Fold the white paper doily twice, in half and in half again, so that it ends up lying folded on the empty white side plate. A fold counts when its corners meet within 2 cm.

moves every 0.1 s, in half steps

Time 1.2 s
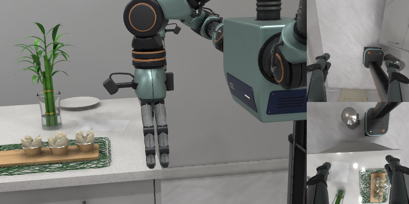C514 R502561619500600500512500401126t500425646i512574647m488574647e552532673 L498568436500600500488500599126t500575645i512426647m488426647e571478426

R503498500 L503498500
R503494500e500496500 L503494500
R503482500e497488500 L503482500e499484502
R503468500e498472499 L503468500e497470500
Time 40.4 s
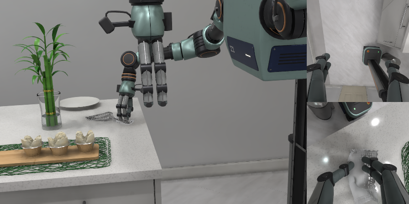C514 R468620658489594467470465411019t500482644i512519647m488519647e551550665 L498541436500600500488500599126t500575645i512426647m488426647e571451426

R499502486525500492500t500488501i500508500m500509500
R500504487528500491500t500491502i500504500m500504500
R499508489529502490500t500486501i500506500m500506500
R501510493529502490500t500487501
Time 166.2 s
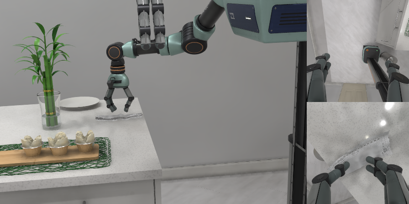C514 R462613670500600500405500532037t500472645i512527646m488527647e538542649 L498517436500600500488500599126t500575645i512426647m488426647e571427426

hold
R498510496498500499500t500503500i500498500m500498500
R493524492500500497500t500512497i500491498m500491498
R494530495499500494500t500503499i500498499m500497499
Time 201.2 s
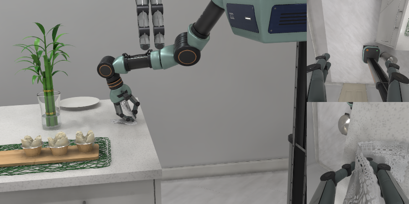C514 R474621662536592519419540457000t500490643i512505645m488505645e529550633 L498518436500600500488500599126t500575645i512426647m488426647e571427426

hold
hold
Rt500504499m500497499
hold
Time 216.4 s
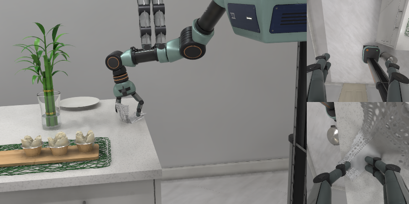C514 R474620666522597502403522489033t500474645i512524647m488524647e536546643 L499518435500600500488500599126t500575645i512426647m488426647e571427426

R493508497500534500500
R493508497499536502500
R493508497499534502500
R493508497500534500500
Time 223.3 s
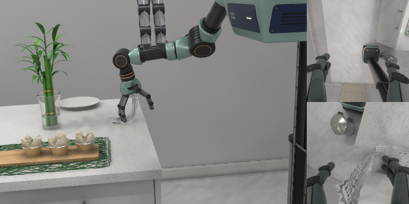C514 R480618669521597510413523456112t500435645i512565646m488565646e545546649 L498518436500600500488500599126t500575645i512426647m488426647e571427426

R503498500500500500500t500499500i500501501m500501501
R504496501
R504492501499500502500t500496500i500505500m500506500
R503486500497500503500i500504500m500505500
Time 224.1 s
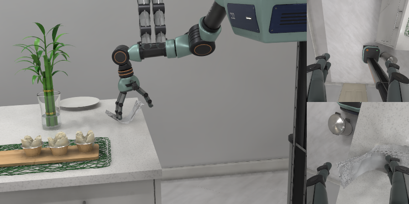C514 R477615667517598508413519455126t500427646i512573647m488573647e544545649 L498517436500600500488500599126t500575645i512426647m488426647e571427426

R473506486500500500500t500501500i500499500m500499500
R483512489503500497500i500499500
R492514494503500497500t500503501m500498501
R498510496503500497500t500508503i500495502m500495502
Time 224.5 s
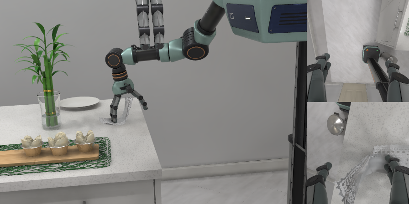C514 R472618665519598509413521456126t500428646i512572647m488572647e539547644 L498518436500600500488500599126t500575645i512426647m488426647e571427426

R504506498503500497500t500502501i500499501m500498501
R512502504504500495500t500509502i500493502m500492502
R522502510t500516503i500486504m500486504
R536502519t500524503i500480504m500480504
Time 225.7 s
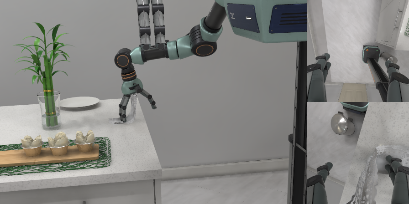C514 R482618670520597510413523456126t500429645i512573645m488573645e546545650 L498518436500600500488500599126t500575645i512426647m488426647e571427426

Ri500498501m500498501
Rm500497501
Ri500497501
Rt500502500i500495501m500495501
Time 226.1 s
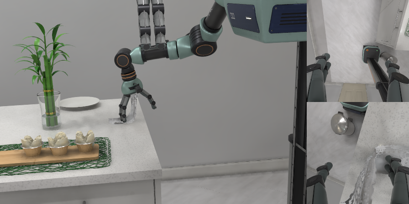C514 R482618670520597510413523456126t500429645i512572646m488572646e546545650 L498518436500600500488500599126t500575645i512426647m488426647e571427426

R498504499t500505500i500493501m500492501
R492504494t500507500i500491501m500490501
R489506491t500510500i500487501m500486501
R486508491t500509500i500487500m500487500
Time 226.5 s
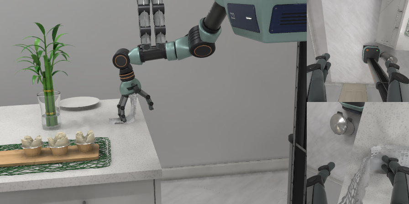C514 R479618668520597510413522456108t500437646i512562647m488563646e544546648 L498517436500600500488500599126t500575645i512426647m488426647e571427426

R488508493t500507500i500488500m500487500
R491508492t500505500i500488500m500487500
R492508494501500496500t500505500i500487501m500486501
R492508494502500494500t500506500i500487501m500486501
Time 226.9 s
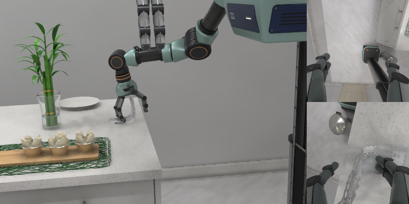C514 R476619667521597510413523456085t500445646i512548646m488548646e540547645 L498518435500600500488500599126t500575645i512426647m488426647e571427426

R492508494503500493500t500508500i500487501m500487501
R494508495503500493500t500509500i500488500m500488500
R494508495505500491500t500509500i500489500m500489500
R492508494505500491500t500509500m500494500
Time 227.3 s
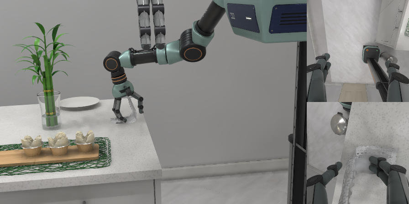C514 R474620666524596512414526456063t500453646i512534646m488534646e535548641 L498518435500600500488500599126t500575645i512426647m488426647e571427426

R491506495506500489500t500509499i500495500m500496500
R494506495507500488500t500511500i500496501m500496501
R498506496506500489500t500512500i500496501m500497501
R501504498t500512500m500497501
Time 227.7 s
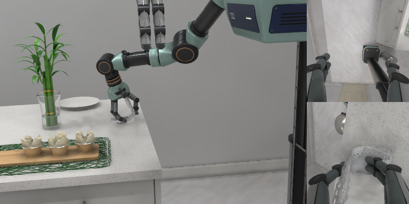C514 R471620664531594516416535457040t500467646i512524646m488524646e528548635 L498518435500600500488500599126t500575645i512426647m488426647e571427426

Rt500509498i500494499m500494499
Rt500519494i500484496m500484496
Rt500524490i500478493m500479493
Rt500518493i500483495m500484495
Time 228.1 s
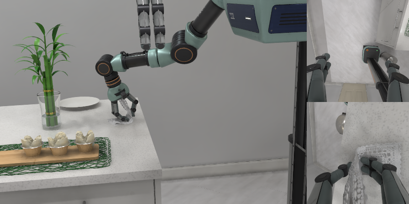C514 R471621664532593516417536458006t500486641i512510643m488510643e528548635 L498517436500600500488500599126t500575645i512426647m488426647e571428426

Rt500507499i500492499m500492499
Rt500500502i500498501m500498501
Rt500499502m500499501
Rt500498502i500499501m500500501
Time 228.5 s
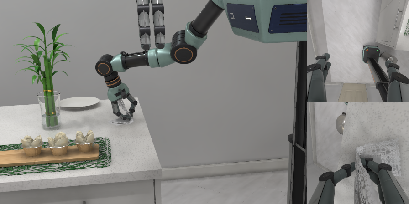C514 R471621664532593516417536458000t500490641i512505643m488506643e528548635 L498518436500600500488500599126t500575645i512426647m488426647e571428426

Rt500496503i500501502m500501502
Rt500495503i500502502m500502502
hold
Ri500501501m500501501
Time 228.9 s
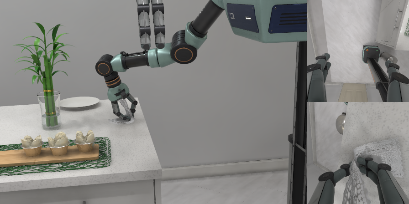C514 R471621664532593516417536457004t500486644i512506645m488507645e528548635 L498517436500600500488500599126t500575645i512426647m488426647e571428426

Rt500496502i500511502m500510502
Rt500490501i500517501m500516501
Rt500491501i500515501m500514501
Ri500510500m500510500
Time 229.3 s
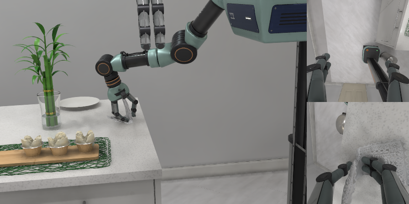C514 R471620664532593516417536458023t500478645i512518646m488518646e528548635 L498517436500600500488500599126t500575645i512426647m488426647e571427426

Ri500508501m500508501
Ri500507501m500507501
hold
Ri500506501m500506502
hold
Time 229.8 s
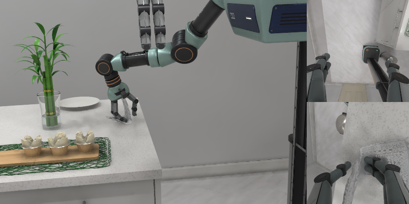C514 R471620664532593516417536458030t500475646i512523646m488523646e528548635 L498518436500600500488500599126t500575645i512426647m488426647e571427426

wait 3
Ri500505502
Rt500499500i500506502m500507502
R503502500499500502500
R504500501497500503500t500497500i500508502m500509502
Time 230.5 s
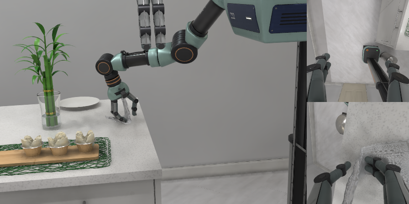C514 R471620664531594516417535457032t500475646i512524647m488524647e528548635 L498518435500600500488500599126t500575645i512426647m488426647e571427426

R507500503495500506500t500496500i500510501m500511501
R512496504494502511500t500498500i500508501m500509501
R519492508493502512500t500491500i500516500m500517500
R526486513493500515500t500497500i500508500m500509500
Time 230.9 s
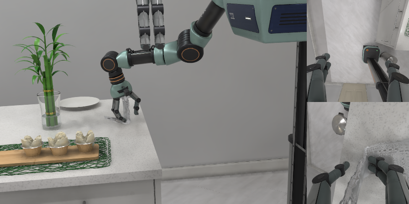C514 R473619665525596512414528457046t500471646i512534648m488534648e535548641 L498518436500600500488500599126t500575645i512426647m488426647e571428426

R527480517492498517500t500490500i500507499m500511499
R529478518489496517500t500494500i500499499m500499499
R531476520490492515500t500487500i500506499m500505499
R528474520491488514500t500495500i500501500m500498500
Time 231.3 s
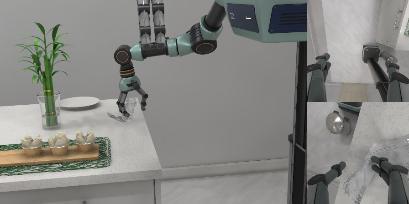C514 R478615669514599507413516453060t500462646i512539647m488541647e549542653 L498517436500600500488500599126t500575645i512426647m488426647e571428426

R517474524491482511500t500489500i500509500m500508500
R506476531494478508500t500495500i500502500m500502500
R496482533496474505500t500490500i500510500m500510500
R490490528499474502500t500485500i500516500m500515500
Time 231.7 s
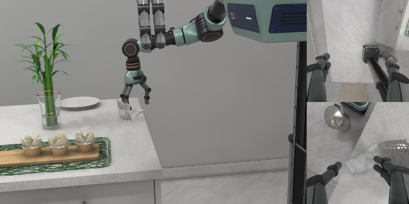C514 R480611674506600504420507441075t500453646i512545647m488546647e553533661 L498517436500600500488500599126t500575645i512426647m488426647e571427426

R492494517500482500500t500483500i500521500m500520500
R499496504500492500500t500486500
Rt500490499
hold
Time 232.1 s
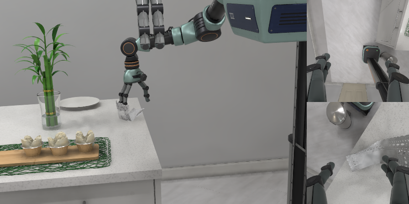C514 R479610677505600504427507432115t500433646i512566647m488566647e552533661 L498518436500600500488500599126t500575645i512426647m488426647e571427426

hold
R503498500t500501500
Rt500501500
hold
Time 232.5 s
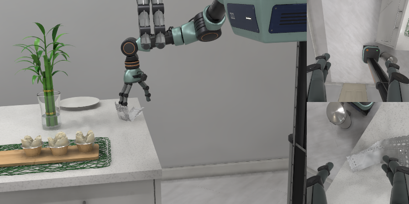C514 R479610677505600504427507432117t500432645i512567647m488566647e552533661 L498517436500600500488500599126t500575645i512426647m488426647e571427426

hold
R505478507495496506500t500498500i500502499m500502499
R504458508490492512500t500496500i500505499m500505499
R494444495485486516500i500504500m500505500
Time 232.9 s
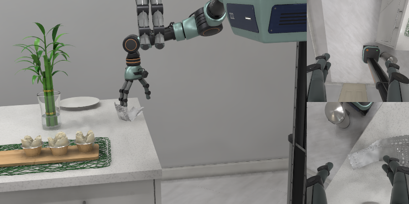C514 R479607678502600502428503431119t500431645i512567647m488567647e554526666 L498518436500600500488500599126t500575645i512426647m488426647e571427426

R482444475482480516500i500503500
R465460454480476515500t500497500i500502500m500503500
R452484438482476513500i500502500
R447514432483482512500m500501500
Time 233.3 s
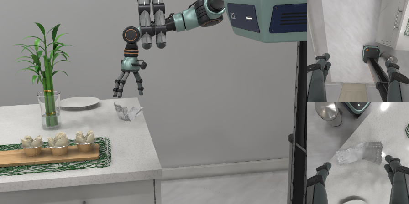C514 R471598670491599487442484420126t500426645i512573646m488573646e553522667 L498517436500600500488500599126t500575645i512426647m488426647e571427426

R452536435486488511500
R473554457491494508500
R493562484
R504556498
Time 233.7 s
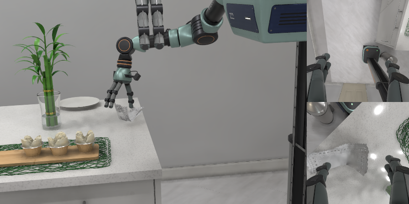C514 R464609660487597479447475419126t500426645i512573646m488573646e549537658 L498518436500600500488500599126t500575645i512426647m488426647e571427426

R504546501500500500500
R503534500
R501524498
R501514498
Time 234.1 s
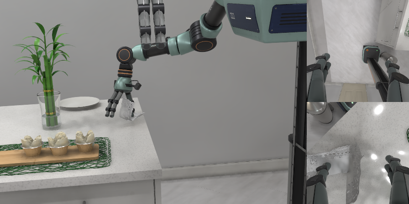C514 R464617660487597479448475419126t500426645i512573646m488573646e547541653 L498517436500600500488500599126t500575645i512426647m488426647e571427426

R503508503t500505500i500495500m500495500
R508504509492500507500t500506500i500494500
R513500516483500512500t500510500i500491500m500492500
R515500523476500514500t500514501i500489500m500488500
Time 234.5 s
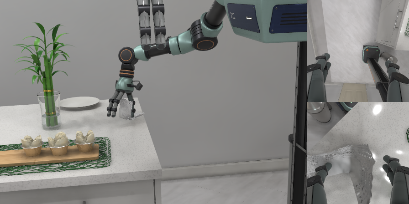C514 R465617662484596475448470420120t500430644i512567647m488567647e548540655 L498518435500600500488500599126t500575645i512426647m488426647e571427426

R517502524472500516500t500512501i500488500m500488500
R515504523471500517500t500510501i500488500m500489500
R513506518472500519500t500507501i500488500m500488500
R512510517473500517500t500505501i500488500m500488500
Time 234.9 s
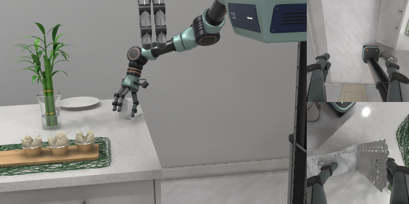C514 R468615667474588460453452426090t500445645i512552647m488553647e550536658 L499517436500600500488500599126t500575645i512426647m488426647e571427426

R512512517475500515500t500504501i500488500m500488500
R510514513479500514500t500503500i500489500m500489500
R510516510481500511500t500503500
R508518506t500503500i500495500m500490500
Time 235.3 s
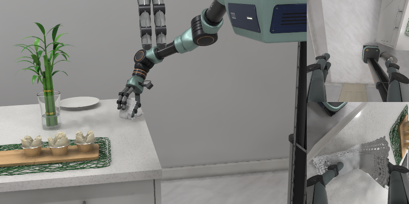C514 R470616670467580449457439433063t500459644i512539647m488540647e547537657 L499518435500600500488500599126t500575645i512426647m488426647e571427426

R506516502t500503501i500495500m500495500
R506512499496500502500t500504502i500495500m500495500
Ri500495500m500497500
Rt500508499i500491498m500490498
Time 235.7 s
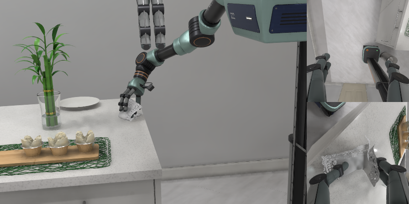C514 R471618671467578447458438434046t500470644i512534647m488534647e545537656 L498518436500600500488500599126t500575645i512426647m488426647e571427426

Rt500518495i500482496m500481496
R503502497499500502500t500516496i500485497
Rt500508499i500491499m500490499
Rt500485505i500509503m500511503
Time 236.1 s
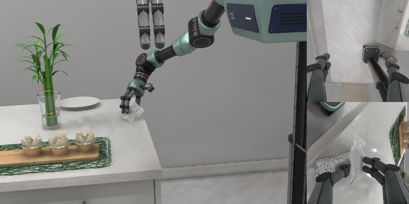C514 R471619671466578447458437435014t500486641i512519644m488517643e545538656 L498517436500600500488500599126t500575645i512426647m488426647e571427426

Rt500481504i500513503m500515503
hold
Rt500491501
Rt500492501m500503500
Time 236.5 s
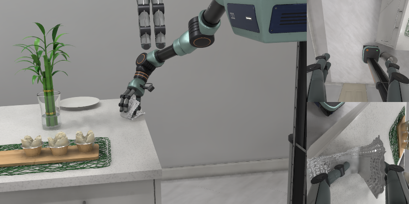C514 R471618670466577447458437435041t500472644i512531647m488531646e545537656 L498517436500600500488500599126t500575645i512426647m488426647e571427426

Rt500492501
Rt500491502i500501500
Rt500490502
R504502501501500498500t500498502i500496500m500496500
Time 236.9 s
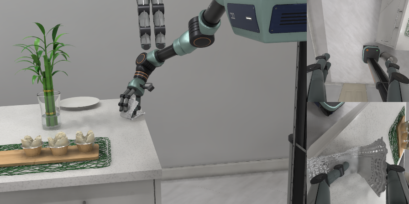C514 R471618670466577447458437435044t500471645i512532647m488532646e545537656 L498518436500600500488500599126t500575645i512426647m488426647e571427426

R505506504509500495500t500501501i500497500m500498500
R505512504516500490500t500505499i500495499m500495499
R504512501521500486500t500502501i500495500m500495500
R504510501524500486500t500502501
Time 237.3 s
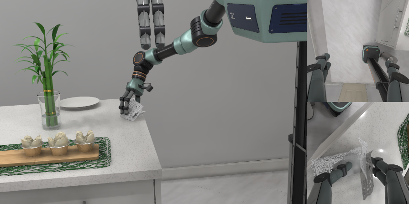C514 R471620671473586457454449428030t500479644i512526646m488527646e548537657 L498517436500600500488500599126t500575645i512426647m488426647e571427426

R504508501525500485500i500496500m500496500
R503508500524500483500t500500502i500495500m500496500
R501508498527500483500t500499502i500495500m500496500
R503508500529500483500t500496502m500496500
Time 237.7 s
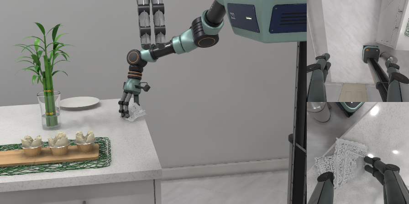C514 R471621671484595474449469420020t500485643i512522647m488523646e549538657 L498518436500600500488500599126t500575645i512426647m488426647e571427426

R504506501528502484500t500498501i500499500m500499500
R505506504523502485500t500499501i500498499m500498499
R505506507521500486500t500498501i500499500m500498500
R507504508521500486500t500492501i500503500m500501500
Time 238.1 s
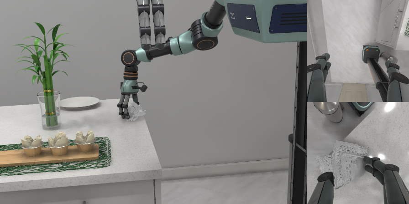C514 R472621672494599491447489416022t500483644i512521646m488524646e548540655 L498518435500600500488500599126t500575645i512426647m488426647e571427426

R511504509524500483500t500487501i500507500m500505500
R511504512527500483500t500490501i500505500m500502500
R510500513524500486500t500483501i500514501m500510501
R510498513519500489500t500491501i500510501m500506501
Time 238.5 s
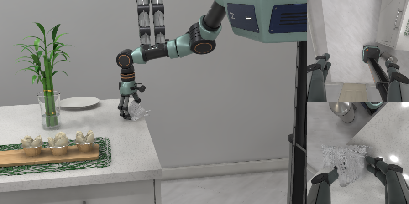C514 R473621675504600507446508416044t500468646i512529646m488530647e546543652 L498518436500600500488500599126t500575645i512426647m488426647e571427426

R513498516515500491500t500488500i500518501m500515500
R513498516511500493500t500497500i500512501m500509500
R513500516507500495500t500491500i500519500m500516499
R511500514505500497500t500486500i500525498m500521498
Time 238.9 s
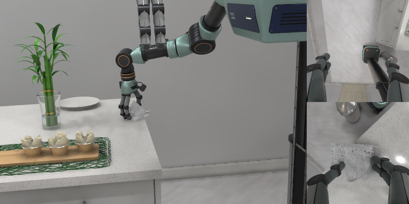C514 R476620678508599513447515417068t500459646i512544646m488545646e545543651 L498518436500600500488500599126t500575645i512426647m488426647e571427426

Ri500524498m500520498
Ri500520498m500512499
Ri500513498m500501500
Ri500507499m500496501
